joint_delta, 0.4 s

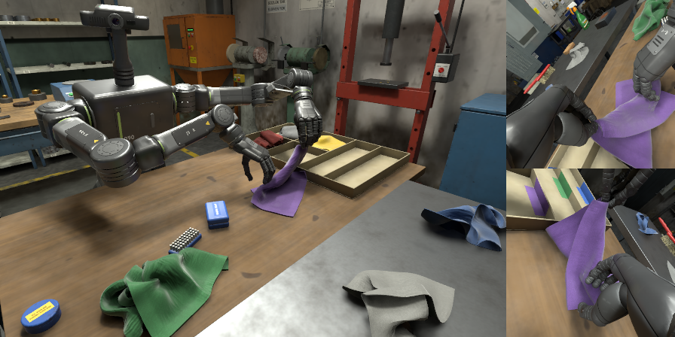R joints 91 -2 -77 86 50 -77 51, 510 180 854, 2 2 -100, 81 58 3, 33, tips 15 23 124, 21 71 125, 4 72 125, -13 72 122, -28 74 109. L joints 93 65 -64 91 99 -65 -16, 578 317 948, 11 -9 -99, -76 64 -15, 0, tips 15 -45 122, 17 -60 127, 3 -53 125, -12 -49 122, -28 -51 109. Torso joints 170. Base. Camera 1093 -429 1272, -64 65 -42, 72 70 -2

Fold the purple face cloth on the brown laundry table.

R523502413483513580550501t500499500i500500500m500499500r500499500l500499500 L499500500500500501500500t504476488i503522492m501507497r500500500l500500500 T501 B500500500
